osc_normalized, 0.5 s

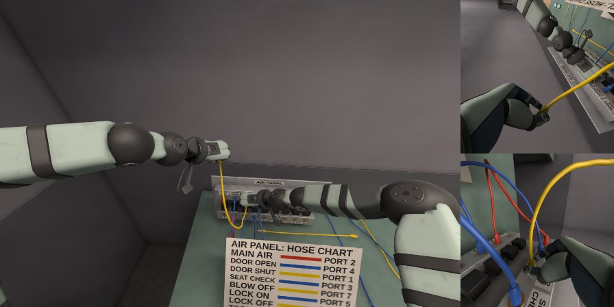R 582 -14 1034, 64 8 -76, -12 99 0, 4, tips 17 28 105, 13 51 106, 6 38 52, -9 36 47. L 520 87 1301, 64 14 -76, -37 92 -14, 2, tips 12 -29 105, 13 -50 106, 5 -38 53, -8 -36 47. Base. Camera 143 10 1596, 81 9 -58, 11 -99 0

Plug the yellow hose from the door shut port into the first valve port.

[0.000, 0.000, 0.000, 0.000, 0.000, 0.000, 0.61, -0.016, -0.064, 0.002, -0.002, 0.073, -0.001, 0.000, -0.016, 0.026, 0.000, -0.007, 0.026, 0.000, 0.000, 0.000, 0.000, 0.000, 0.000, 1.00, 0.006, 0.001, 0.002, 0.000, 0.000, 0.000, 0.000, 0.000, 0.000, 0.000, 0.000, 0.000, 0.000, 0.000, 0.000]
